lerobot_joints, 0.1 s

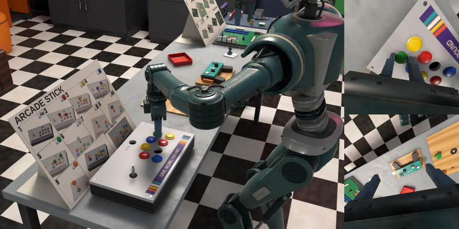R joints -23 134 45 117 131 -83 51, 353 -222 1147, 0 0 -100, 0 100 0, 110. L joints 68 88 -76 121 -95 83 -105, 339 393 923, 0 0 -100, -67 75 0, 30. Torso joints 401. Base. Camera -300 1214 1629, 49 -69 -53, -81 -58 1
{"right_j1.pos": -22.9, "right_j2.pos": 133.8, "right_j3.pos": 44.9, "right_j4.pos": 117.3, "right_j5.pos": 131.3, "right_j6.pos": -83.0, "right_j7.pos": 50.5, "right_grip.pos": 100, "left_j1.pos": 67.7, "left_j2.pos": 88.2, "left_j3.pos": -76.4, "left_j4.pos": 120.8, "left_j5.pos": -94.8, "left_j6.pos": 82.8, "left_j7.pos": -105.4, "left_grip.pos": 27, "t1.pos": 401.2, "forward.pos": 0.0, "left.pos": 0.0, "turn_left.pos": 0.0}

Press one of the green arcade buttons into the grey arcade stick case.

{"right_j1.pos": -22.9, "right_j2.pos": 133.8, "right_j3.pos": 44.9, "right_j4.pos": 117.3, "right_j5.pos": 131.2, "right_j6.pos": -83.0, "right_j7.pos": 50.5, "right_grip.pos": 100, "left_j1.pos": 69.6, "left_j2.pos": 86.7, "left_j3.pos": -74.1, "left_j4.pos": 122.2, "left_j5.pos": -93.3, "left_j6.pos": 86.7, "left_j7.pos": -102.9, "left_grip.pos": 27, "t1.pos": 401.2, "forward.pos": -0.2, "left.pos": 0.1, "turn_left.pos": 0.0}
